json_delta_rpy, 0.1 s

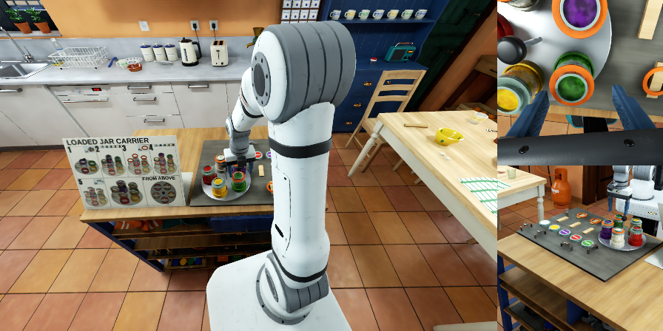R 471 18 127, 0 0 -100, -6 -100 0, 72. Camera 0 127 686, 65 -20 -73, -29 -96 0

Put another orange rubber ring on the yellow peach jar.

{"arm": {"position": {"x": -6.0, "y": -21.2, "z": -0.3}}}
